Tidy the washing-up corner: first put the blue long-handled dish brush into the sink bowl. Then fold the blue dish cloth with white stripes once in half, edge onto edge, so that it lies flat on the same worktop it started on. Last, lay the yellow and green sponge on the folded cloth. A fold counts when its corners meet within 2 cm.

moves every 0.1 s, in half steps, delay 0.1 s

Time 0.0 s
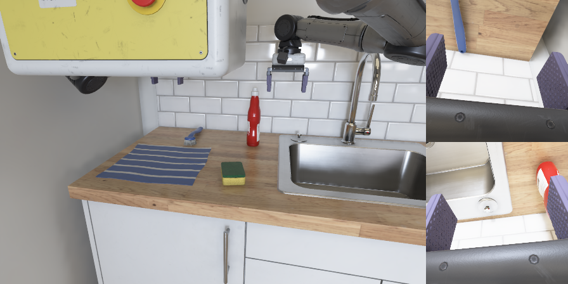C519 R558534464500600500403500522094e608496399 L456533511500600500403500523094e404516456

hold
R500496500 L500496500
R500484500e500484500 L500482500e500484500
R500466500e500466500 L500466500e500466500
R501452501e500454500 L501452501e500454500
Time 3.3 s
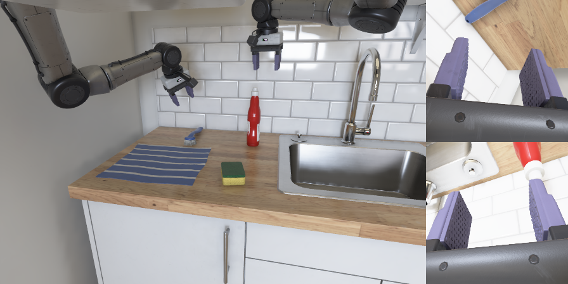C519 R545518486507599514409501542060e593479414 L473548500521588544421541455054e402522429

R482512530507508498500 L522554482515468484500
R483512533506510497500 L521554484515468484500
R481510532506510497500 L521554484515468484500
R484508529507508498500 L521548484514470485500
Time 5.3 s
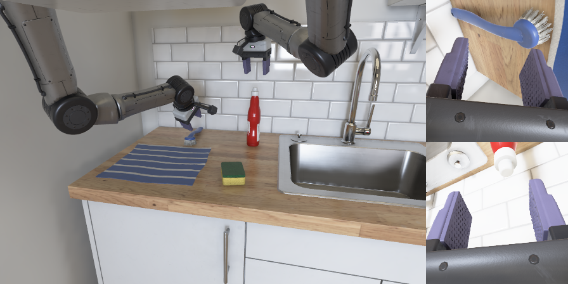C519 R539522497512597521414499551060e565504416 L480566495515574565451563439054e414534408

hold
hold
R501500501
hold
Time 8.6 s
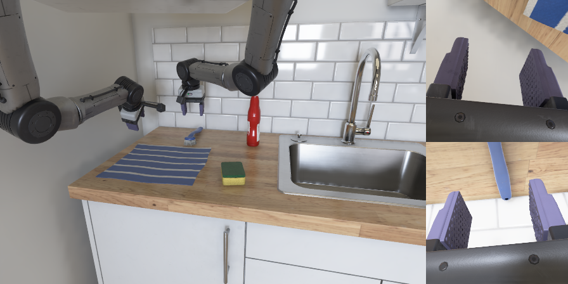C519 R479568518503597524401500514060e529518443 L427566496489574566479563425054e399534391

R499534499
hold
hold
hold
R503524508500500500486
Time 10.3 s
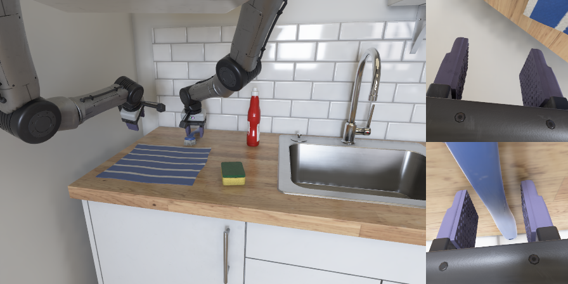C519 R480588523503597524401500515046e519514446 L427566496489574566479563425054e399534391

hold
R500500500500500500463
hold
hold
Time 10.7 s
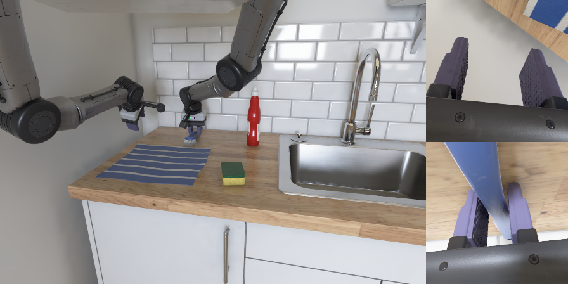C519 R480588522503597524401500514020e519514446 L427566496489574566479563425054e399534391

hold
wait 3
R504472487500502500500
R511444471e563528477
R523436450500504500500
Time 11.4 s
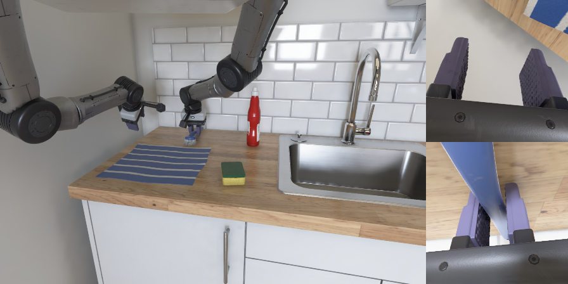C519 R480586522503597524401500515019e521516445 L427566496489574566479563425054e399534391

R531448433499504499500
R537468414499504499500
R544486404500506500500
R548494400500506500500
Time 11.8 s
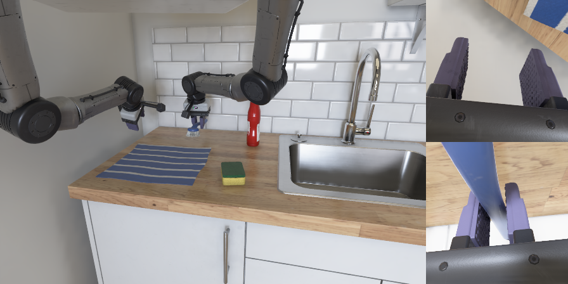C519 R486575508504597524402500517019e537524435 L427566496489574566479563425054e399534391

R549496398499506499500e576526429
R548496400499506499500e573518429
R548496400e570514426
R547496398499504501500e567508423
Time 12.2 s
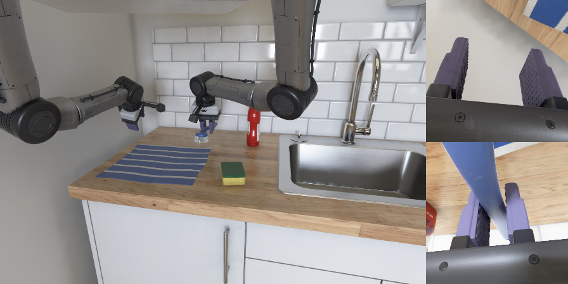C519 R496574487506597524402500522019e553530420 L427566496489574566479563425054e399534391

R548498397499506501500e566502422
R551496400500506500500e566496422
R554496402499506499500e566490425
R561498409499506499500e572480427
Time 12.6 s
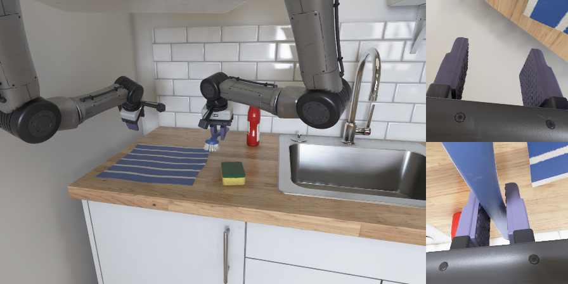C519 R506573466506597524403499525019e567530403 L427566496489574566479563425054e399534391

R573498417500506500500
R586500433500506500500
R596500448
R602502467500504500500
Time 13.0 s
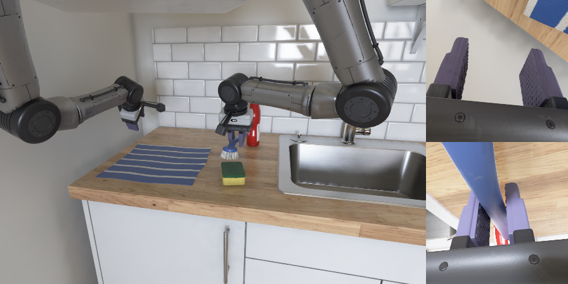C519 R521572449507597524404500529019e583524388 L427566496489574566479563425054e399534391

R607502483500504500500
R610504497499504499500
R611504508499504499500e571422498
R609504512500504500500e565420504
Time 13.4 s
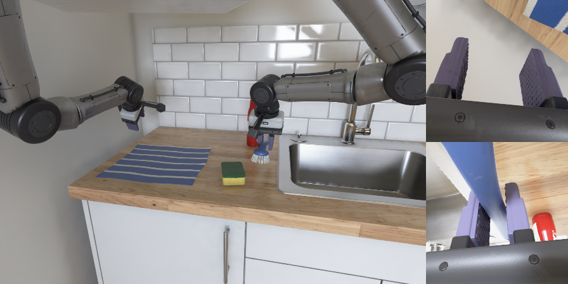C519 R544573444508597523405500532019e600510381 L427566496489574566479563425054e399534391

R611504514
R609506512500504500500
R609504512
R609504512500504500500
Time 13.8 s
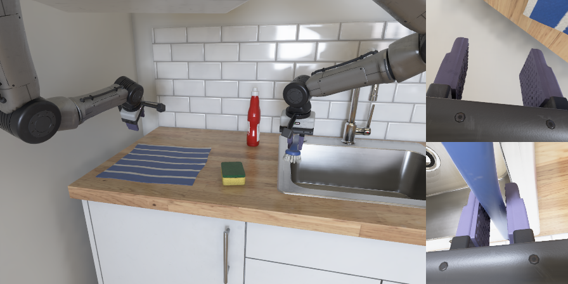C519 R567574447508597523406500534019e613493382 L427566496489574566479563425054e399534391

R611508514
R602528514501504499500
R588550512
R558576505
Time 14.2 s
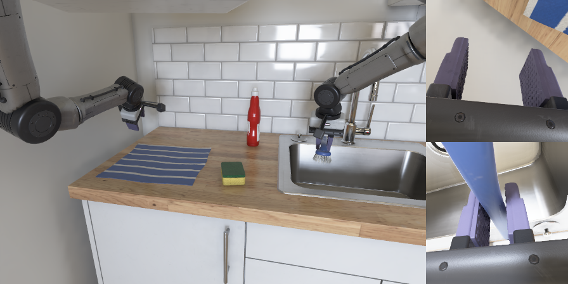C519 R590577450509597523407500537019e619481385 L427566496489574566479563425054e399534391

R530596503
R507610498
R499610499
R496610499
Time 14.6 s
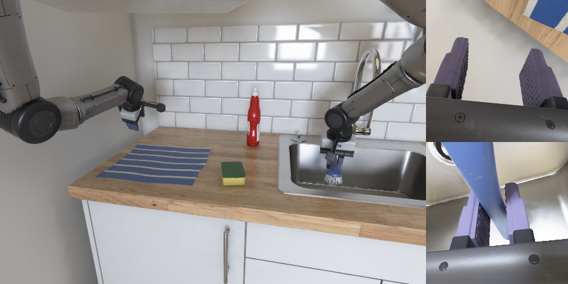C519 R598596451509597523407500537019e612494384 L427566496489574566479563425054e399534391

R494608500
R494596500
R496582499
R497560500
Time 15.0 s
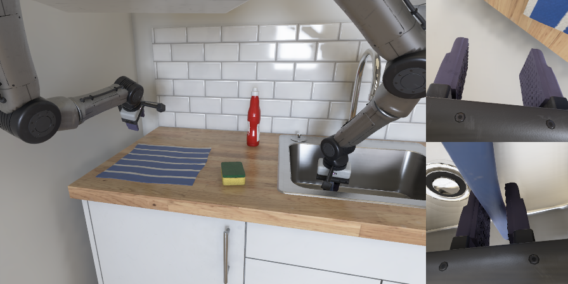C519 R598618451509597523407500537019e599511387 L427566496489574566479563425054e399534391

R497544500
R500534500
R500532500
R499520499
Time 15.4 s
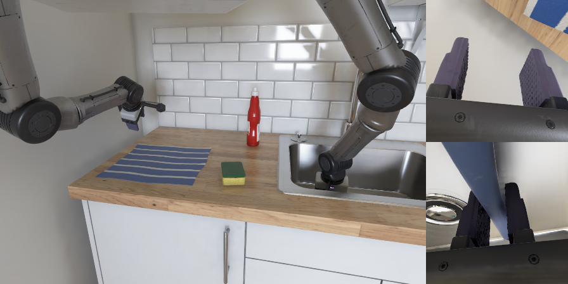C519 R598629451509597524407500537019e591518392 L427566496489574566479563425054e399534391

hold
hold
hold
R499504499497500500535
hold
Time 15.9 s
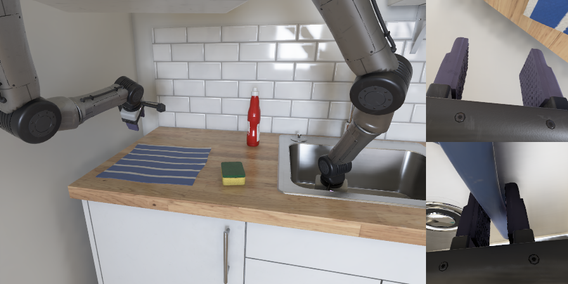C519 R598631451509597524407500537019e589519393 L427566496489574566479563425054e399534391

hold
hold
hold
hold
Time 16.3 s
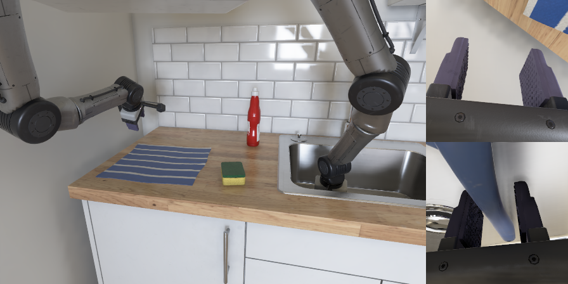C519 R598632451509597523407500537039e589520394 L427566496489574566479563425054e399534391

hold
hold
hold
hold
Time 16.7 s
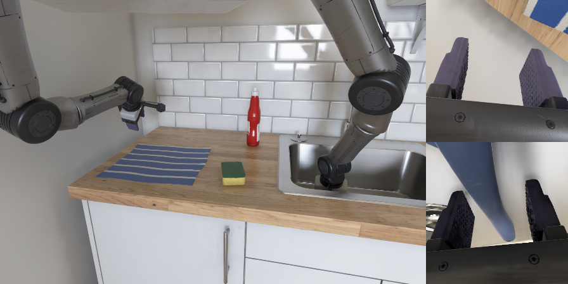C519 R598632451509597523407500537054e589520394 L427566496489574566479563425054e399534391

R500472500500502500500
R500442500500504500500
R504416498500508503500e564446464
R501404499499514504500e567436467
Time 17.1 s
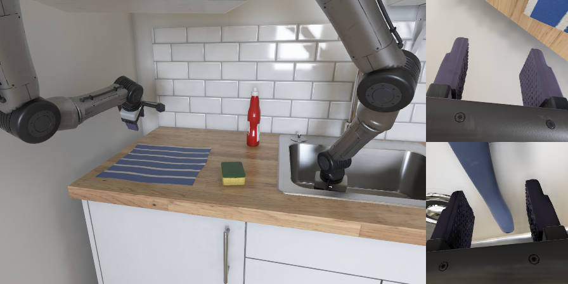C519 R598624450510597523408500539054e597513388 L427566496489574566479563425054e399534391

R500394500499516504500e566430471
R500392500497518503500
R500390500497518503500
R497392500499518504500 L501502501
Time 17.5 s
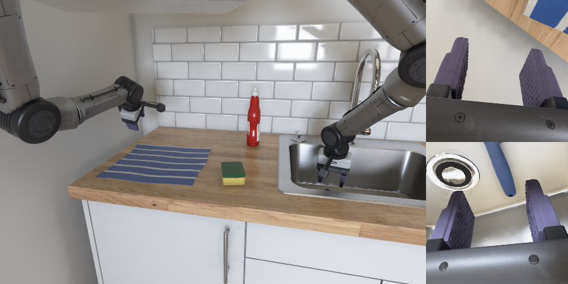C519 R598601450510597520413499550054e610498383 L427566496489574566479563425054e399534391

R483396498499518504500 L500504503
R466406495499522504500 L502506504497500500500
R436428492497528506500 L500508503490500499500
R413454487495532506500e493514490 L502510504482500496500
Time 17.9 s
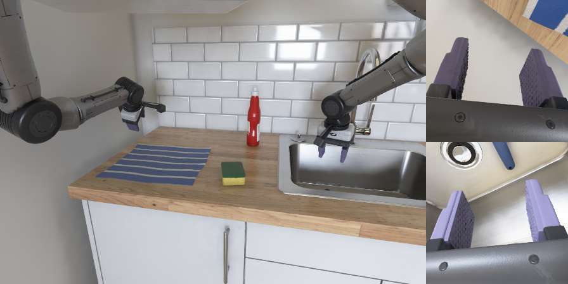C519 R593581450510598518422497562054e616487381 L427568497489576565479562424054e400534392

R396476485496532507500 L502512504479500496500
R391490485497530506500 L502512504480500498500
R391496485497528506500 L503512503482500496500
R391498488497528506500 L502514504482500496500
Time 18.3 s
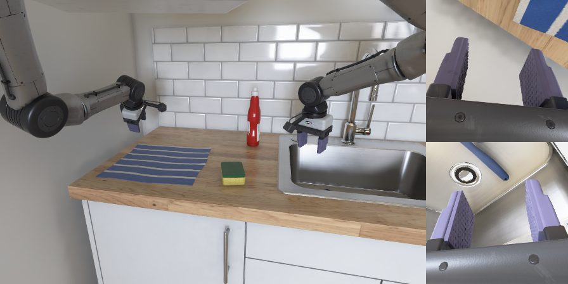C519 R575576447510599514436496576054e611495379 L428570498491583555480552417054e401532397

R391498496497530506500 L502514507479500496500
R390498503496530504500 L503514506479500496500
R392500516496530504500e419580522 L503514506479500496500
R395502527497530506500e413574534 L503514506479500496500
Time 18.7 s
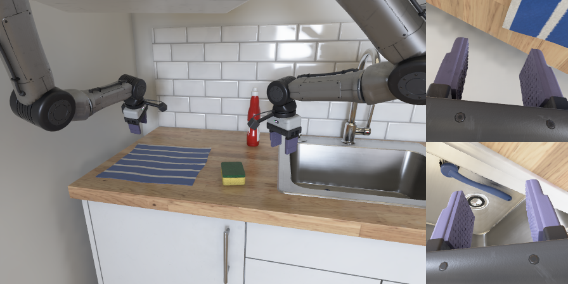C519 R552575446509599509454496588054e597513378 L428573499493591542482540410054e403530403

R401504541497530506500 L503514506482498496500
R405506551497528506500 L503514506482498496500
R411508562497526506500 L502512504482500496500
R417510570497526506500 L503510506483500498500
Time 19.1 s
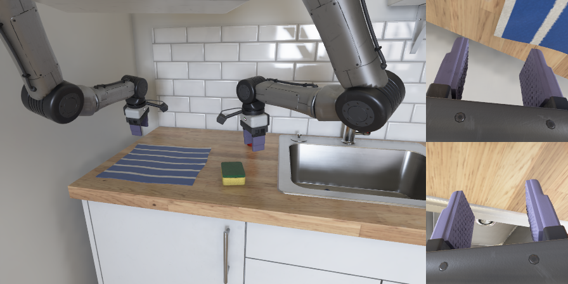C519 R530576453507600506474496596054e578528387 L428576500495596528483527405054e406527409

R423510576499526504500 L504512504483500498500
R424510577499524504500e414518570 L502512504483500498500
R426510578499524504500 L502510504484500496500
R427510580499524504500 L503510506484500496500
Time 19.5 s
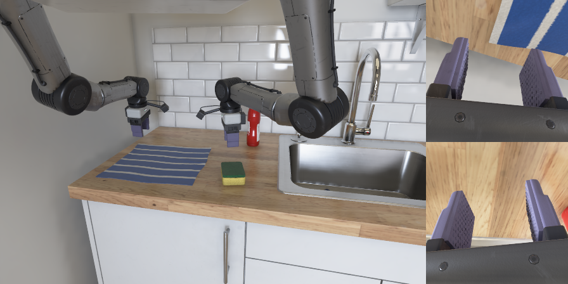C519 R513578469504600503492498600054e558535400 L429578501497599516483515403054e409524415

R427510577497524506500 L502510504483500498500
R431508573499524504500 L503510503483500498500
R445506558499518504500 L503506503489500497500
R462506541500512503500 L501504501493500499500
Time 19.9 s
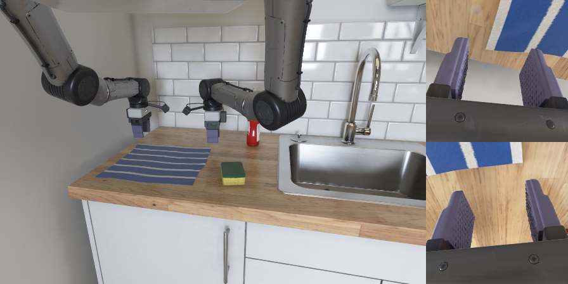C519 R498581485501600500510500599054e539534415 L430581502499600504484504401054e412519422

R482504519500506500500 L501504499496500499500
hold
hold
R500500500
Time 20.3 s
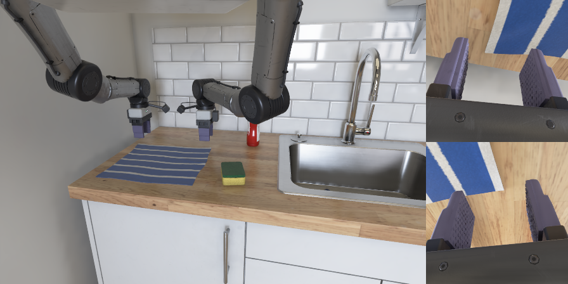C519 R493581491500600500516500599054e533532420 L430581502500600500484500401054e413517424

hold
hold
Le520504497
Le532506495
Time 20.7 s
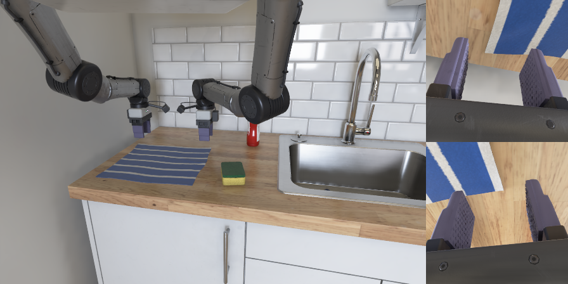C519 R493581491500600500516500599054e533532420 L430581502500600500484500401054e413517424

Le535506495
hold
Le514502500
hold
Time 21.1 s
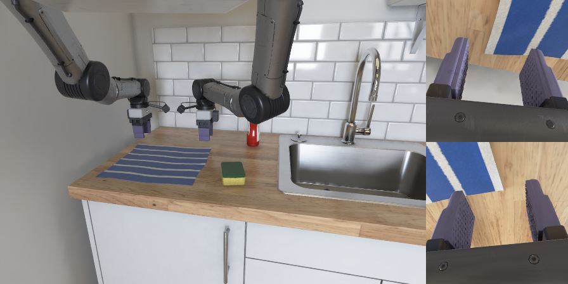C519 R493581491500600500516500599054e533532420 L430581502500600500484500401054e418518422

hold
hold
R500520494501492501478 L494518500499510501478
R500538492501486501500e510502498 L490538502499520501500
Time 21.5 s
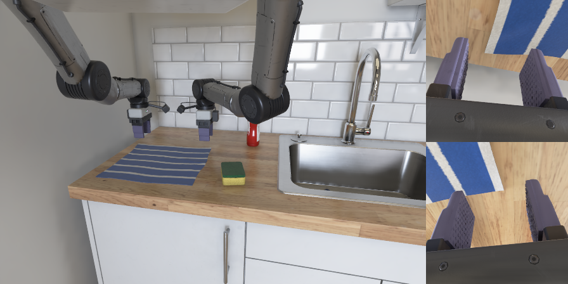C519 R493582491500600500514500599054e533532419 L429583502500600500481500402054e419518423

R500544492500488500500 L492542500500518500500
R499534499500494500500 L496534499
R499528499 L499528501500504500500
R499526499 L500526500
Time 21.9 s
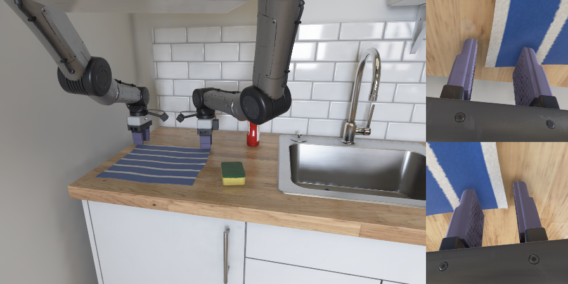C519 R493590489500600500508500600032e534533419 L428590502500600500473500404035e419516425

R500516500 L501516501
R501510499
hold
hold
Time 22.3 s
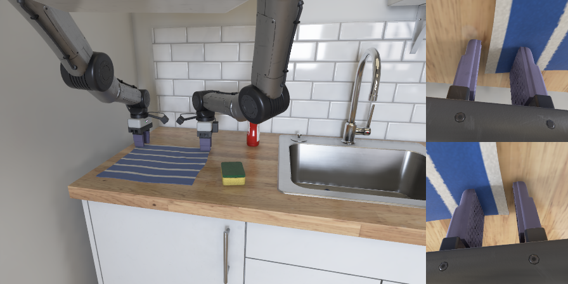C519 R492591490500600500508500600033e533532420 L428591503499600499472499404033e420513428

R501510496500500500490 L500510492501498499491
R501510493501500501479 L498510490501498499480
R501510490 L498510487500500500500
R500510489500500500468 L500510486500500500468
R501510490 L498510484
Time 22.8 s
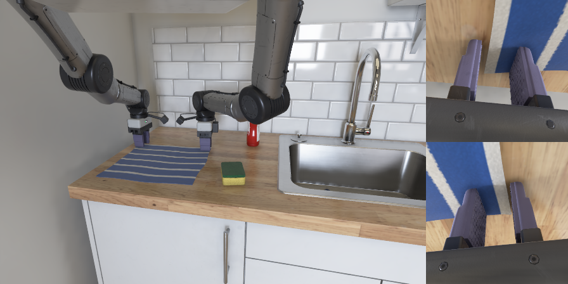C519 R492591489500600500508500600019e533533419 L428591502499600500473499404029e419515426

R501510490 L500510489
L501510490
hold
R503510491
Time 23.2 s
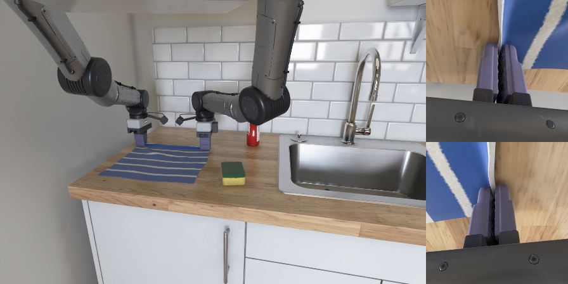C519 R492591489500600500508500600003e533533418 L428591501500600500473500404003e419517425

hold
hold
R501488487500500500500 L498488487
R501466482 L497464480500500500500
R496448472508502500500 L495448470507498498500
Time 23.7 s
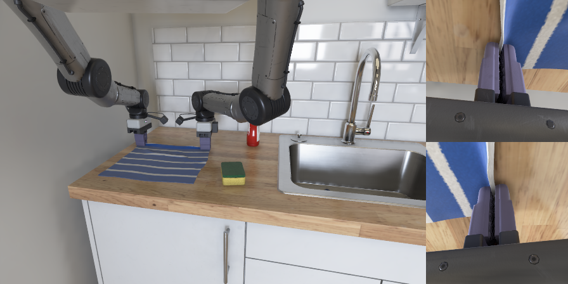C519 R492591488500600500508500600003e533533418 L428591500500600500473500404003e419518423

R493444463517502497500 L492446462517498497500
R490444447523504497500e528516441 L490444447523496497500
R488442437525504496500e529514437 L488440434525496496500
R490436435528504494500e525512433 L488434434528496494500
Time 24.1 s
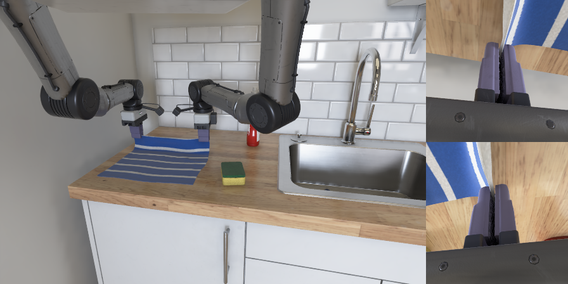C519 R491578478501599513510487599003e539537405 L426578491502599513475513404003e414532401

R488434434530506495500e519510433 L488434434529496492500
R487434432531506496500e518508434 L487434432529494492500
R490436432531506496500e515506437 L488436431529492492500
R488450431528508496500e511504439 L488450431527492492500
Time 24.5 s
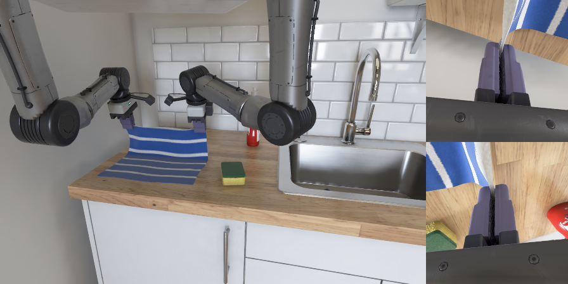C519 R488564464505594534513466593003e543539391 L424564477506594533479534408003e411538379

R487474430524510498500e508502436 L488472431522492494500
R488504434514510500500e507500438 L487502435514492494500
R488532439504508504500e498498435 L488530439504492496500
R489548445499506504500e485496423 L490548444497494497500
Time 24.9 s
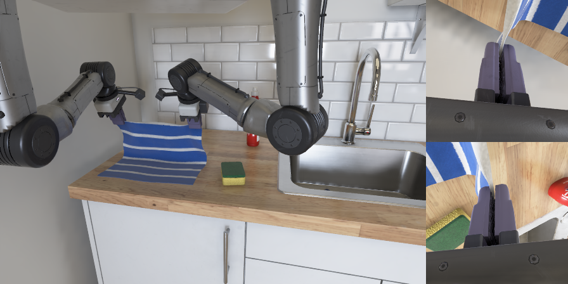C519 R486559452508589546517453587003e544539382 L422559464508589546485546413003e411540365

R490554447497506503500e485494428 L489554445496494499500
R489556448497506503500e491492439 L490556447496494499500
R492556451496506504500e484490435 L492556451496494499500
R492554454e480488437 L492554454497494497500
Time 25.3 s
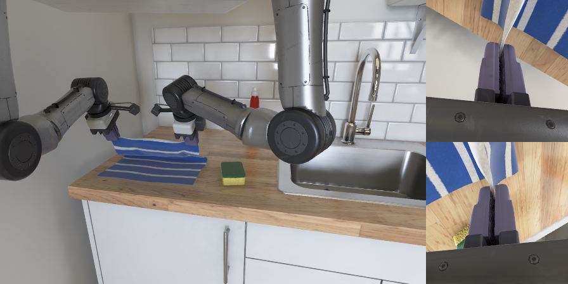C519 R484570440508589544523455586003e542538367 L419570453507590544490544411003e411539352

R492548456500504503500e481488444 L490548455497494497500
R495532470e488490461 L495532470
hold
L500502500
